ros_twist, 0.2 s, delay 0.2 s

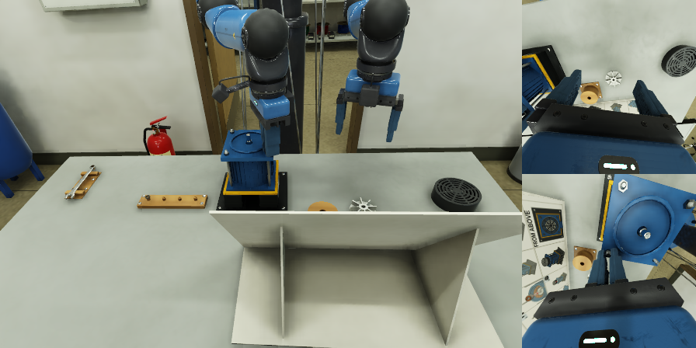R 509 -30 164, 0 0 -100, -93 -36 1, 10. L 460 171 169, 0 0 -100, 34 94 0, 94. Camera 1042 -4 525, -78 -7 -63, -5 100 -6

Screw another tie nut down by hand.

right_twist: {linear: {x: 0.007, y: 0.000, z: 0.000}, angular: {x: 0.00, y: 0.01, z: -0.91}}
right_gripper: {position: 0.009}
left_twist: {linear: {x: 0.000, y: 0.000, z: 0.000}, angular: {x: 0.00, y: 0.00, z: 0.00}}
left_gripper: {position: 0.094}
